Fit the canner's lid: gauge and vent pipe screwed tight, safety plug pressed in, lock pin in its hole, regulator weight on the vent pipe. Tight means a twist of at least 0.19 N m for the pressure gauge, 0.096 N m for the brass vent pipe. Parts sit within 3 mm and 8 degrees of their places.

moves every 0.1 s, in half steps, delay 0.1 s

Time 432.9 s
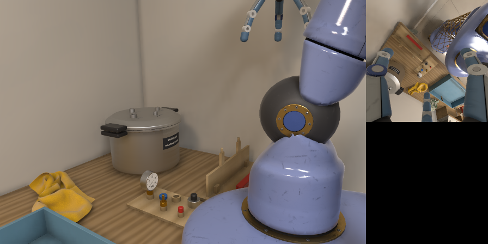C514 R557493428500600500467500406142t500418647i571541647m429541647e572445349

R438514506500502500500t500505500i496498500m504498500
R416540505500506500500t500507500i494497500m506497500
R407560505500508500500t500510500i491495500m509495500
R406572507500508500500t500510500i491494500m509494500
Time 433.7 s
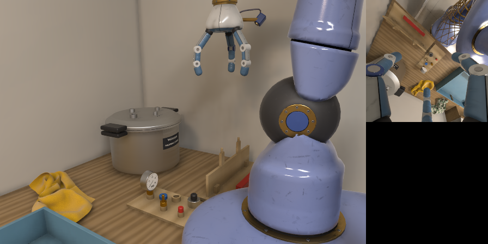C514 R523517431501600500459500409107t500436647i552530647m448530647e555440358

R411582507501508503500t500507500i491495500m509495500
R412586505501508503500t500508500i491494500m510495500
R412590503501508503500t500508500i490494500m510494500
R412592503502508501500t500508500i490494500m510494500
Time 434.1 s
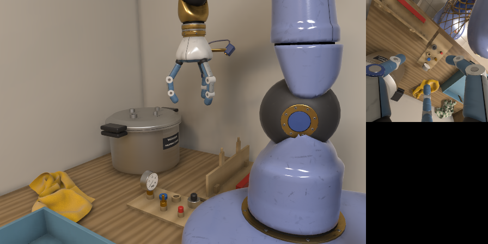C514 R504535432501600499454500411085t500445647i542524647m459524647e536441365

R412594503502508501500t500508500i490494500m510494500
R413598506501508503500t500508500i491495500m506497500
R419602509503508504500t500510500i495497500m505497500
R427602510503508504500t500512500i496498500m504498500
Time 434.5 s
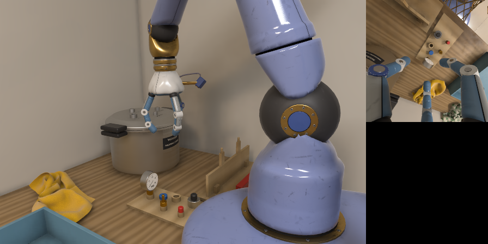C514 R486555433501600500448500414063t500455647i531518647m467519647e514447372

R445592505501508503500t500502499i496498499m504497499
R464576501501506503500t500509497i486492495m514492495
R483554499t500505500i500500499m501500500
R496536500t500507499i494497498m506497498
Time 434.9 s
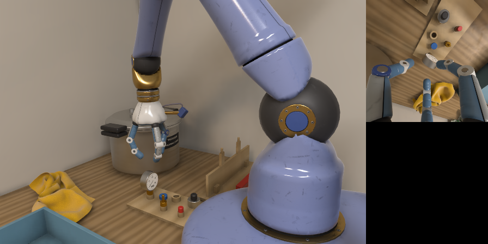C514 R478571434501600500445500417043t500465645i523513644m477514645e502455378

R502518501t500501501i507504502m494503502
hold
Rt500499501
Ri502501501
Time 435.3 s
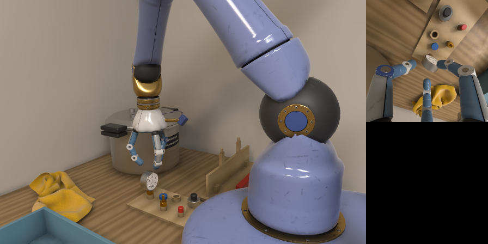C514 R478574434500600500445500417051t500466646i529517646m471516646e501456379

R500502500m499501500
R500516500
R498532499500502500500e479516508
R499542502
R502544501t500503500i497498500m502499500
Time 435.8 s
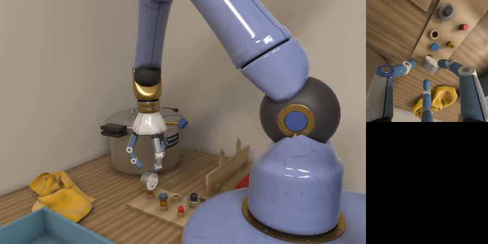C514 R478578434500600500444500417052t500466647i529517647m471517646e498459381

R502540501t500509500i492496500m507496500
R500532500t500512500i489494500m510494500
R500520500t500512500i489494500m510494500
Rt500505500i495497500m509495500
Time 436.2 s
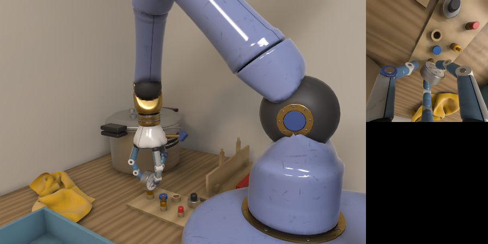C514 R478586434500600500444500417034t500476647i521513647m478513647e495462384

Rt500505500i495497500m504497500
Rt500501499i498499499m501499499
Rt500505498i492496497m506497497
Rt500509496i488493494m511494494
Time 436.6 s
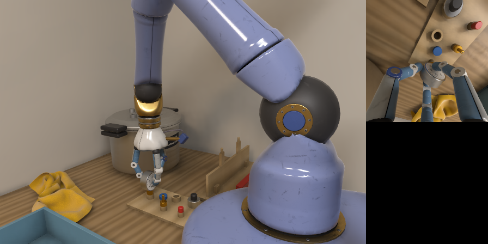C514 R478587434500600500444500417025t500480647i518510647m482510647e495462384

Rm512494494
Ri489493494
hold
Ri488494494
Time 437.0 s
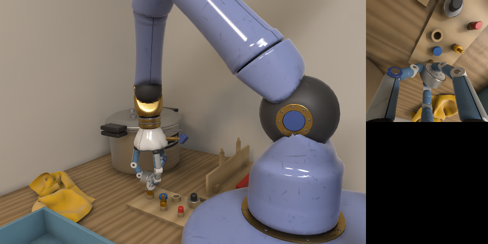C514 R478587434500600500444500417021t500482646i516509647m483510646e495462384

R500496500
R500482500
R499462502
R497438505
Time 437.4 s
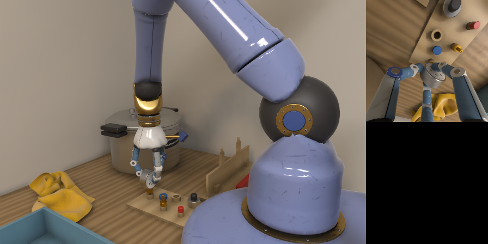C514 R478583434500600500444500417021t500482646i516509646m483509646e497460382

R494418513i488494494m512494495
R486400525t500509496i486493493m513493494
R477390536t500510495i484492491m515492492e520482481
R466388548497502501500t500511495e507494494
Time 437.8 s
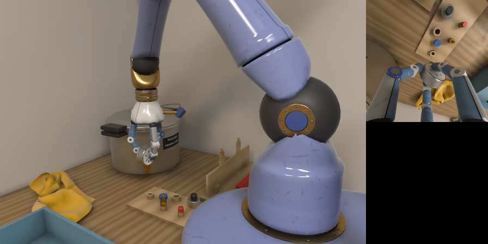C514 R475563439500600500444500417021t500483646i516509646m483509646e503454377

R456394557m516492492
R450402565
R446412570
R443422575497500501500
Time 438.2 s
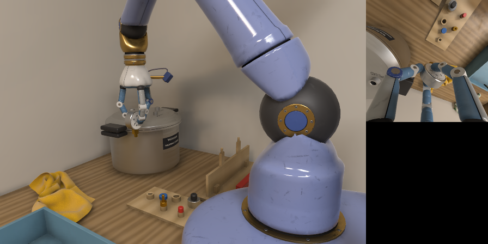C514 R465542451499600499443499418020t500483645i516509646m483509646e501457382

R442430577
R443442575
R447456566
R461478550
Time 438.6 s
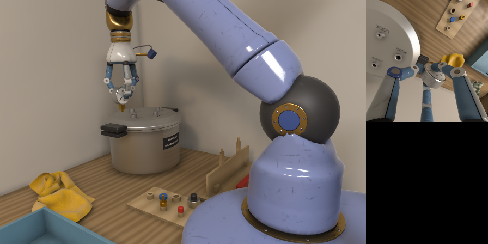C514 R454529466500600498443498418020t500483645i516509646m483509646e495471397

R474496532
R486502516
hold
R499500502
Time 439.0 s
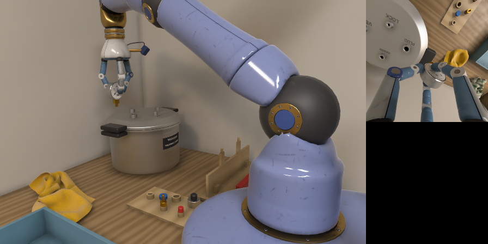C514 R450528470499600498443498418020t500483645i516509646m483509646e494478404

Ri483492491m516493492
hold
B500499500
B502493500
B504480500
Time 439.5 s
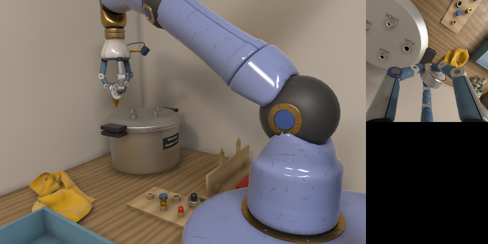C514 R450528471499600498443498418020t500484645i516509646m483509646e494478405

B507467500
B509456500
B511449499
Ri483493491m517494492 B511446499
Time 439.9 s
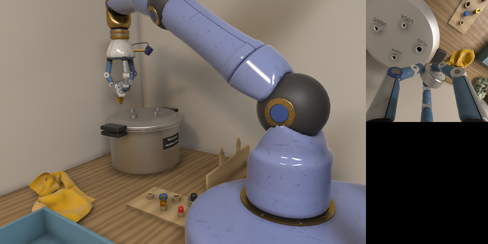C514 R452528486499600498443498418020t500484645i516509646m483509646e496478422

B511447500
B510453500
B508463500
B505476500
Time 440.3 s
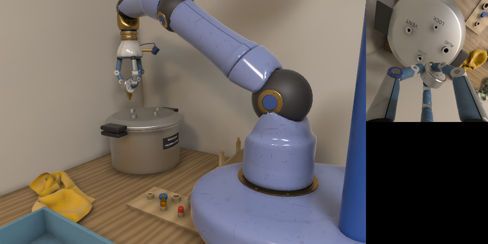C514 R455529508499600498443498418020t500484645i516510646m483510646e498478442

B502489500
hold
hold
hold
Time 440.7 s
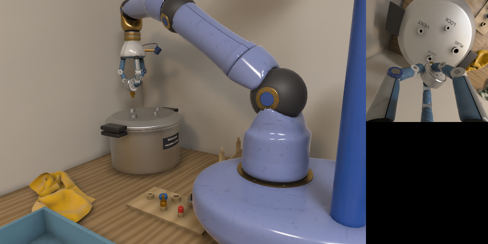C514 R455528511499600498443498418020t500484645i516510646m483510646e499478445

R499500502
R497508503499500502500
R495516506497500503500t499509496
R494524508496500505500
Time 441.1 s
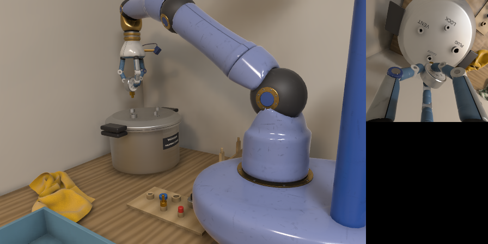C514 R455530512498600498443497418020t500484645i516510646m483510646e499479446

R496526505496498505500
R498526499
R501522498t499508496m518494491
hold
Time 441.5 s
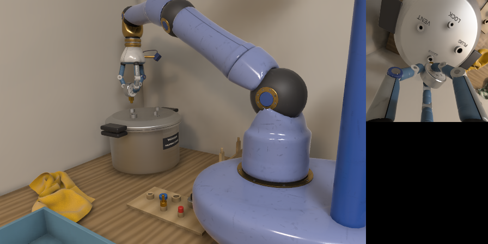C514 R454535513496600495444494417020t500484645i516510646m483510646e499480446

hold
hold
R500500500
hold
R498504499
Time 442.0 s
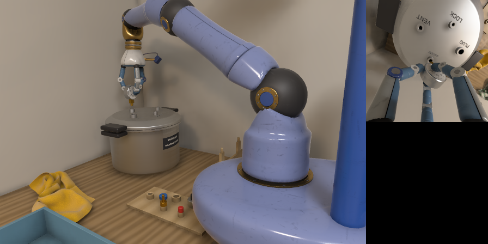C514 R454536513496600495444494417020t500484645i516510646m483510646e499480446

R498506499500502500500
R498508499
R500510500
R500510500
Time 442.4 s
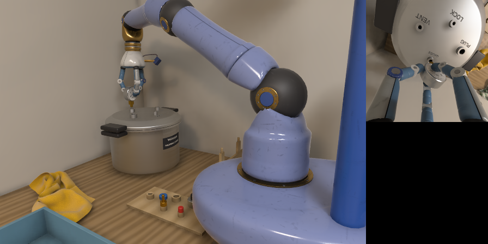C514 R454538513496600495443494418020t500484645i516510646m483510646e498480446

R500510500
R500508500t499508497i482494491
R500508500
R500510500
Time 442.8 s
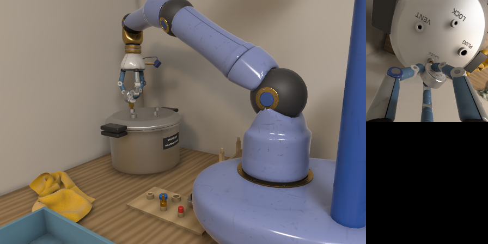C514 R454540513496600495443494418020t500484645i516510646m483510646e498480446

R500512500
hold
R500500500t499507497m516494492
hold
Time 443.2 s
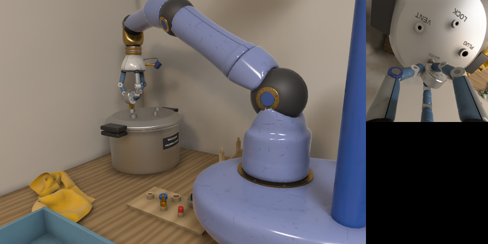C514 R454541513496600495443494418020t500484645i516510646m483510646e498480446

R498500499
Rt499507496m518493491
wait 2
R502500496500534500500
R505500494500568500500t499510495i478493488m522491488
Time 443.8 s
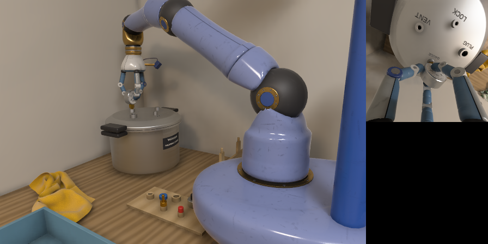C514 R454541512496600496437494423020t500484645i516509646m484510646e498479445

R508500488501594498500t499511496
R505502485501610498500t499511495
R501500483502618496500t499510495i477494488
R499502484500620496500t499510495m520492489e474498466
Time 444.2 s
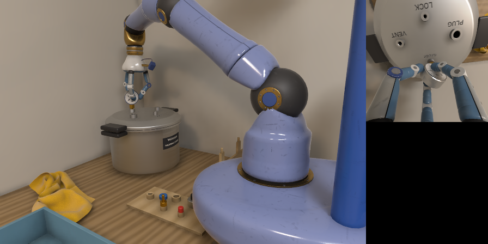C514 R456541509495600500401495487020t500484645i516509646m484510646e496474438

R493502486498620495500t499510495
R491502487497618497500t499510495m521491488
R487502490497618497500
R486502491497620497500
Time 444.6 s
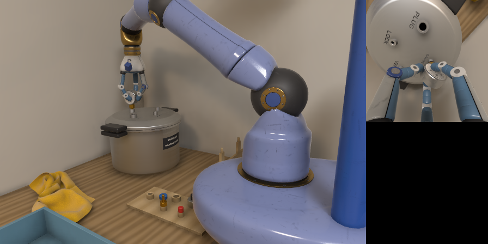C514 R454541506499600501425498567020t500483645i516508646m484509645e491476433

R485502495498620499500e476524495
R484504497498620499500t499511495m521493489
R485502500498618499500
R485502504500618500500t499511495m520494490
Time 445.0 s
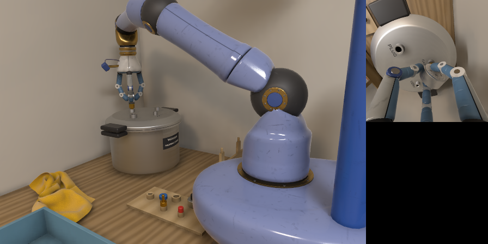C514 R451541505500600500502500600020t500483645i516508646m484508645e487481432

R486502507500620500500
R487502509500620500500
R490502513500618500500e491530515
R491502514500618500500e492530516
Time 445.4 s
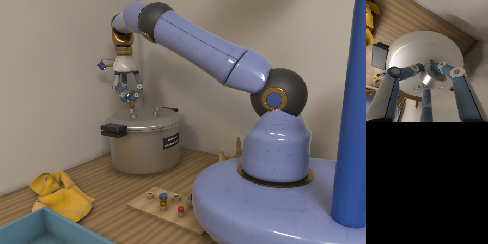C514 R447541506500600500577500563019t500483645i515509646m483509645e485486435

R495502515500618500500t499510495i478495488m521493489e498526519
R498502514500620500500e502520519
R502502514500620500500e503518517
R504502515500616500500t499508497i484494492m516494493e504518515
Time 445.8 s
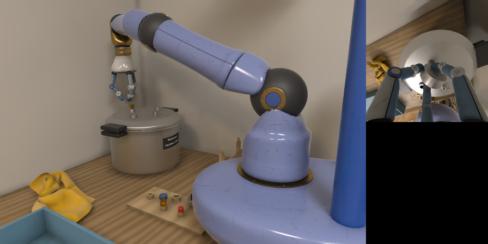C514 R447541510500600500598500482019t500484645i516509646m484509645e485490439

R508502512500604500500t500502499i493499498m505498498
R507502510500584500500t500499500i500501500m499500500
R505504504500550500500t500499500i500501500m499500500
Rt500498500i501502500m498501500
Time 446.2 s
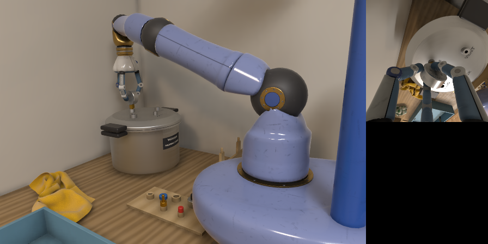C514 R448541512500600500571500430023t500482646i518508646m482510646e486492441

R502502501500504500500t500498500m498501500
R502500501500496500500t500494500i504505500m495503500
R503498497500472500500t500488500i511509500m490506500
R505496494502442501500t500483501i515509501m486509501
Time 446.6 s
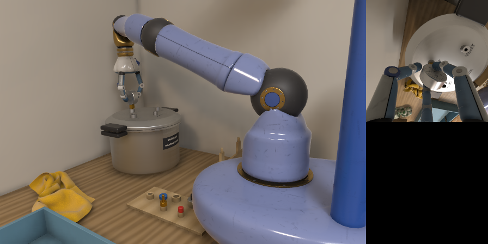C514 R448542512500600500576500435034t500475646i522513646m477512646e486492441

R511494490502412501500t500481501i516509501m484510501
R515494487500394500500t500486500i512507500e497478474
R511496490500384500500t500492500m493504500e497484483
R504498495500382500500
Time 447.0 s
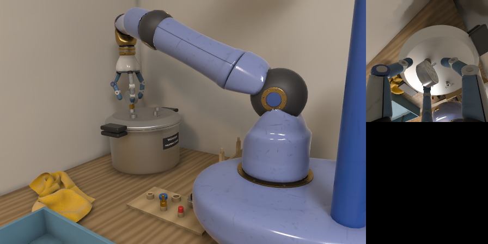C514 R450541509500600500600500501071t500456646i538522647m463522647e485487436

R501498498500382500500
R500498500501384498500t500499500
R500500500501384498500
R500500500500384500500
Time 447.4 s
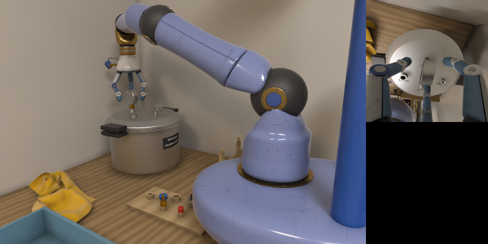C514 R450541509500600500565500576074t500455647i539523646m461522647e487485436

R500500500500382500500e505492503
R500498500500382500500
R498500499500384500500
R502498501500384500500
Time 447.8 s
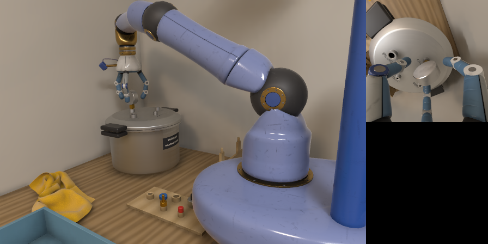C514 R450541508500600500486500599074t500455647i539523646m461522647e489482437

R503500499498384499500
R500498500500384500500e508496506
R500500500500382500500
R501500498500382500500
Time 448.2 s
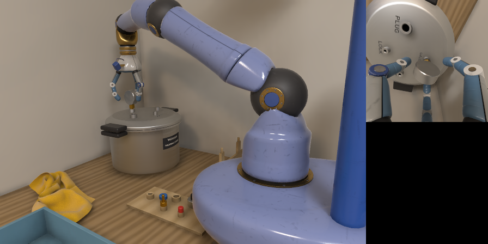C514 R451541508500600500416500555074t500455647i539523646m461522647e491481438

R500500500500384500500
R502498501500384500500
R500498500500384500500
R500500500500384500500e507496503
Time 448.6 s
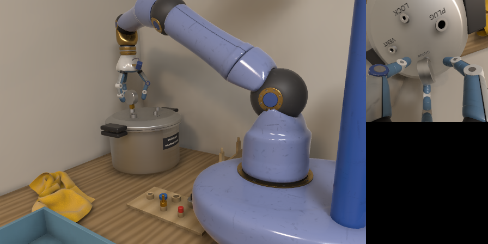C514 R452541509500600500404500473074t500455647i539523646m461522647e494479440

R502500496500384500500
R507500494500384500500t500503500i498498500m502499500
R513498491502390501500t500505500i496497500m504498500
R514500489502404501500t500507500i494496500m507496500
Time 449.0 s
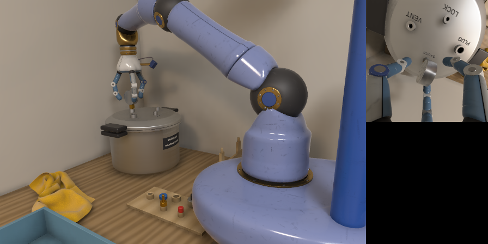C514 R453541508500600500455500411070t500457647i537521646m463522647e496476440

R509498491500434500500t500511500i490494500m510494500
R503498497501466498500t500512500i490494500m510494500
R503500499t500512500i490494500m511494500
R501500498500498500500t500512500i490494500m511494500
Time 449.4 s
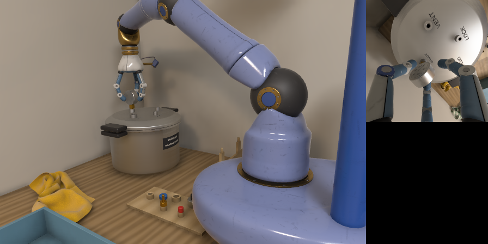C514 R454541507500600500485500401044t500471647i527515647m474515647e498473439

Rt500512500i490494500m511494500
Rt500501499i497499499m502499499
Rt500505498i493497497m507496497
R500500500t500510495i489494494m512493493
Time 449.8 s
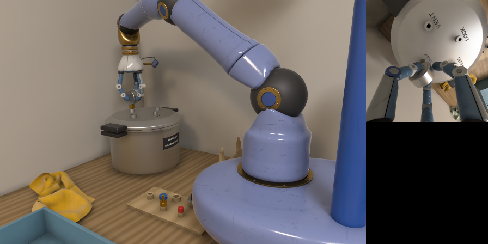C514 R454541507500600500485500401027t500478646i519511646m482511646e498473439

Rt500513495i485492493m515491493
R500498500500506500500i487492494
R497498497500532500500i487492494
R496498494500564500500t500511495m513491493
